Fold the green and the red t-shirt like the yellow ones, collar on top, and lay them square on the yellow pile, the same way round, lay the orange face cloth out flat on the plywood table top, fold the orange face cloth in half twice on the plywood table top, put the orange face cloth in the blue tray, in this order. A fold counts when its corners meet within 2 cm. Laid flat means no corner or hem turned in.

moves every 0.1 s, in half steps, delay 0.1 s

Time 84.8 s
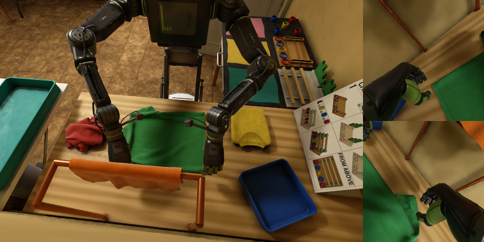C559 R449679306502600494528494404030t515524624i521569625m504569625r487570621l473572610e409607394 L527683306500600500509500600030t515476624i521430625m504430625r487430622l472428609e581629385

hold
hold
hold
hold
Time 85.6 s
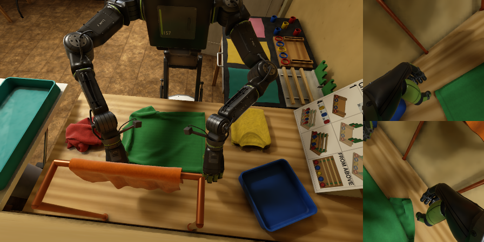C559 R448680301502600495529495404030t515524624i521569625m504569625r487570621l473572610e408607392 L526684302500600500510500600030t515476624i521430625m504430625r487430622l472428609e581629383

hold
hold
R506506499502496501500t500501500 L496504509i500501500m500501500
R512520494503490502500i500501500r500499500l500499500 L488514516t500499500i501500500m500499500r500501500l500501500
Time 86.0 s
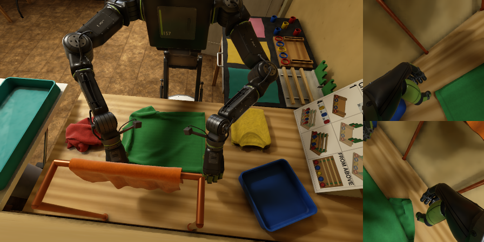C559 R449679302502600495529494404030t515524624i521569625m504569625r487570621l473572610e409607391 L527683302500600500509500600030t515476624i521430625m504430625r487430622l472428609e582630383

R517534490505486503500t500505499i500499500m500499500 L482524522t500494499i500502500m500501500
R517540490505484503500t500501500 L481530523t500499500i501500500m500499500
R515544496506484502500 L486536520i500501500m500501500
R509544501502488501500 L492538514
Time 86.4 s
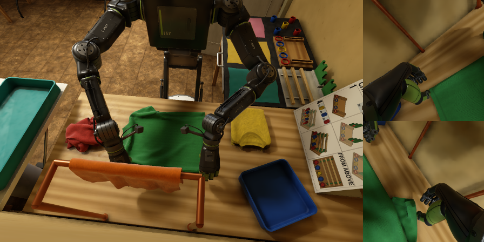C559 R452688299500600499539499408027t515527624i521568625m504568625r487569621l473571610e417617389 L523690306500600500509500600027t515473624i521431625m504431625r487431622l472429609e581634384

R507536505500492500500 L494532508
R504524505500494500500 L497522505
R502512504 L498510503
hold
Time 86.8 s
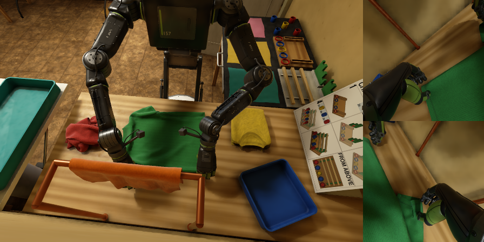C559 R453695299500600501545501411027t515526624i521568625m504568625r487569621l473571610e421623389 L522696307500600500509500600028t515474624i521432625m504431625r487431622l472429609e580636385

hold
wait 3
R500494503
hold
R500494503
